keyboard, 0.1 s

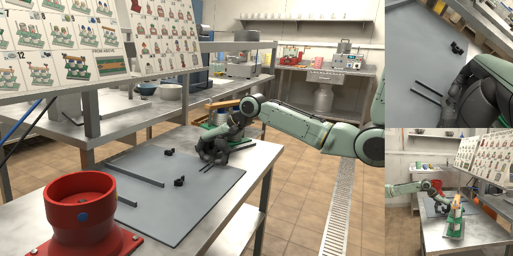R 85 429 905, 0 100 0, -81 0 59, 11, tips 22 33 128, 24 75 130, 8 52 88, -14 49 78. Base. Camera 442, 1 31 95, 100 -4 0

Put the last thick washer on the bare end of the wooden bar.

> x4 thumb 0 3 0 index 0 -2 0 middle 0 0 -2 ring 0 0 -1
